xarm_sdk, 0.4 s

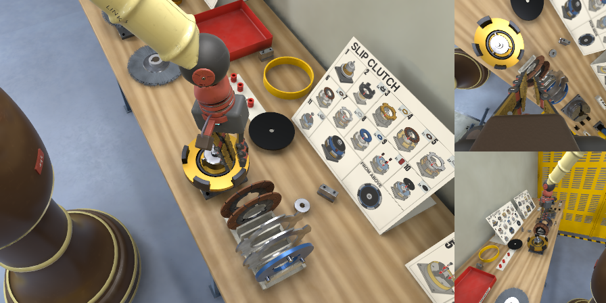R 669 -103 251, 19 -7 -98, 91 -36 20, 16. Base. Camera 609 -535 962, 5 53 -84, 99 -10 0
arm.set_servo_cartesian([669.4, -103.1, 250.7, 168.6, -0.1, 68.7])
arm.set_gripper_position(101)
base.move(0.0, 0.0, 0.0)

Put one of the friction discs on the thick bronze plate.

arm.set_servo_cartesian([692.5, -108.7, 241.9, 172.0, 0.8, 55.2])
base.move(-0.2, -0.1, 0.0)
